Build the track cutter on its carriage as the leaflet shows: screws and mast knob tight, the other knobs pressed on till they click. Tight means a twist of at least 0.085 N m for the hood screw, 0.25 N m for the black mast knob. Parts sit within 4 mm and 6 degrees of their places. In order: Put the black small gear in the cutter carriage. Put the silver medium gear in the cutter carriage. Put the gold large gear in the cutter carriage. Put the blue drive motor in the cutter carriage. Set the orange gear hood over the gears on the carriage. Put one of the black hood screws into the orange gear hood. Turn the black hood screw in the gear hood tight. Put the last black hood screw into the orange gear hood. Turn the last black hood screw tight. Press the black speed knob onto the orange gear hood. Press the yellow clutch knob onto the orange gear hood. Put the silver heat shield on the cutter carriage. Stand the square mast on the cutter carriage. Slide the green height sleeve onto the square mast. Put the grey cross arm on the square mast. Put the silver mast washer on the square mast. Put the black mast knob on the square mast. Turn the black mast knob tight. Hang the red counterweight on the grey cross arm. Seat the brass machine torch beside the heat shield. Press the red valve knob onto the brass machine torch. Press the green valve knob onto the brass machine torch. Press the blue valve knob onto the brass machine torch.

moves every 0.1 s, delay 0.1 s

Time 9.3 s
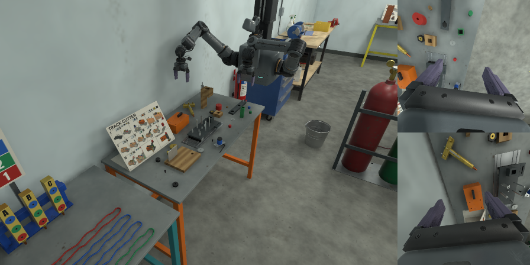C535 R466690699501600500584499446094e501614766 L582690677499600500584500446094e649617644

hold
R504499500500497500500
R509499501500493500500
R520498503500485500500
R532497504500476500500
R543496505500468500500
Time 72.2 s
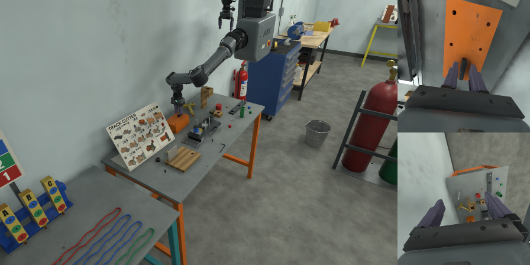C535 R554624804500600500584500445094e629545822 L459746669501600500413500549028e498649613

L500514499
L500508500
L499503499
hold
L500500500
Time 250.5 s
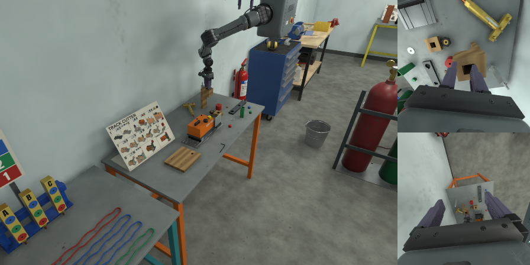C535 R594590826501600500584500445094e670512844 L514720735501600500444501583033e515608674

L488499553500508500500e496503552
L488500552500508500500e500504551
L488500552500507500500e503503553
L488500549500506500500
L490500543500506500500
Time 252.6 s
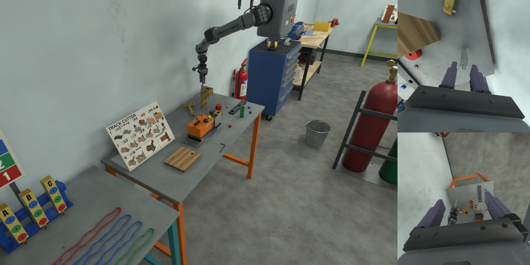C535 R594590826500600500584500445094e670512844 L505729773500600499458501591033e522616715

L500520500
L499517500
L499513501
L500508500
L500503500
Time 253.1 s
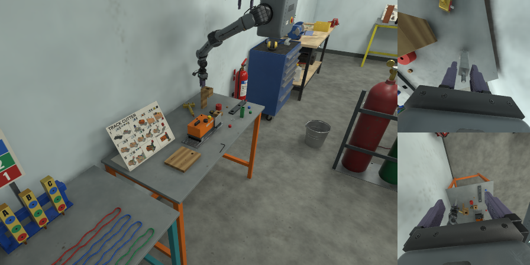C535 R594590826500600500584500445094e670512844 L505739773501600499458501591033e528622721

L499501500
hold
L500500500500500500467
hold
hold
hold
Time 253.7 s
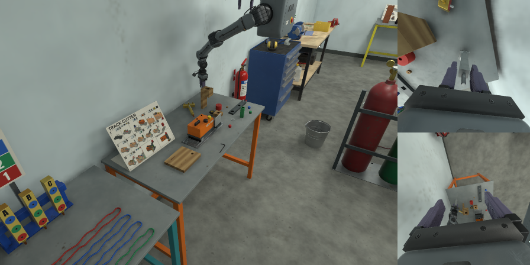C535 R594590826500600500584500445094e670512844 L505740773501600499458501591033e529622721

hold
hold
hold
hold
L500495500
L500488500
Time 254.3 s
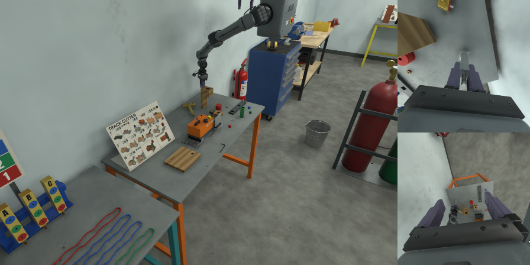C535 R594590826501600500584499445094e670512844 L505740773501600499458501591020e528622721

L499477501
L499468501
L499459501
L499455501
L499453501e484474484
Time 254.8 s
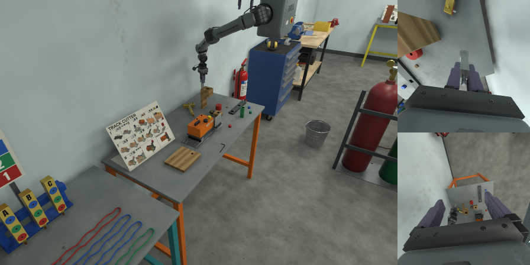C535 R594590826500600500584499445094e670512844 L505724773500600499458501591020e522615714

L500454500e486474487
L500453501e488474488
L500453501e490476489
L499454500e491477490
L499456499e492475491
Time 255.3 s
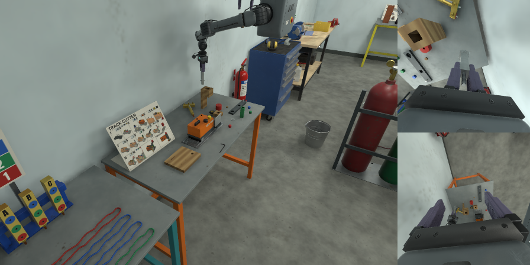C535 R594590826500600500584499445094e670512844 L505697773500600499458501591020e513599706

L501463492500498500500e493478486
L502471482500497500500e493482478
L503485468500496499500e494490466
L504496457500494499500e496496457
L506503449500492500500
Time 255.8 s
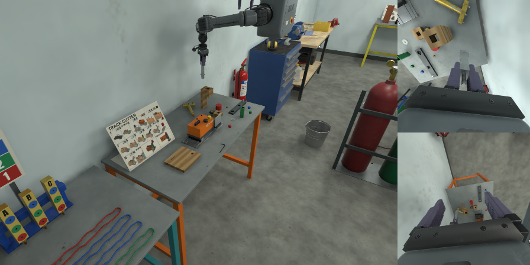C535 R594590826500600500584500445094e670512844 L506685760501600500452501588020e510591691

L507506446500492500500
L507507445500492500500
L507507445500492500500
L508507445499492499500
L507506445499492499500
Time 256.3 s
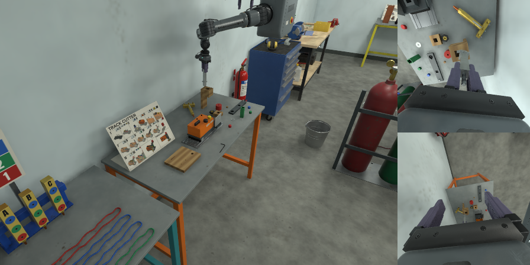C535 R594590826500600500584499445094e670512844 L510689732500600500440500580020e513592667

L507507446500493500500
L508507445500493500500
L508508444499492500500
L507507443499492500500
L507507444500492500500
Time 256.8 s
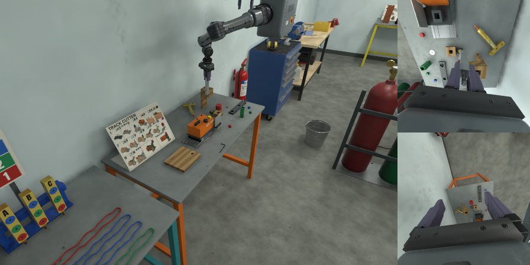C535 R594590826500600500584500445094e670512844 L514693702501600500429501570020e525590640

L506507445500492500500
L506507445499492500500
L506507446499492500500
L506510451500493500500
L505515459500494500500
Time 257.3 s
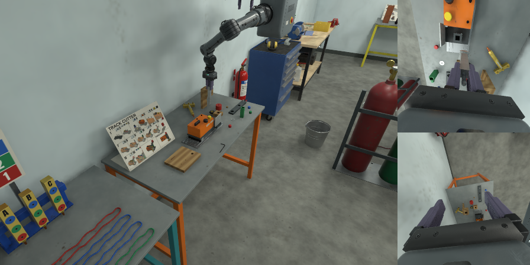C535 R594590826500600500584499445094e670512844 L517698672501600500419501559020e542583621

L504521473500496500500
L502525484500498500500
L500528494
L499527498
L500519500
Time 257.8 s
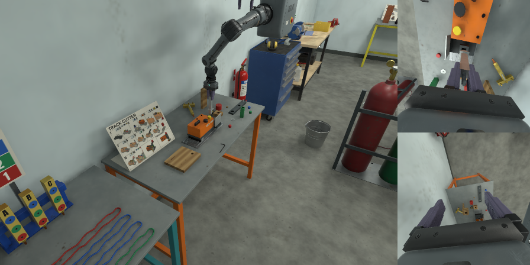C535 R594590826500600500584500445094e670512844 L518712661501600500416500555020e544584619

L500511500
L500504500
hold
hold
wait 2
L500500500
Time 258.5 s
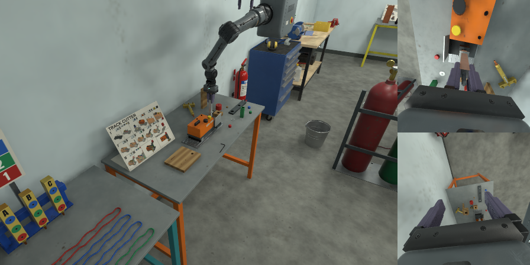C535 R594590826500600500584500445094e670512844 L519717661501600500416500555020e541587622

L500502500
L500504500
L500504500
L500504500
L499504500
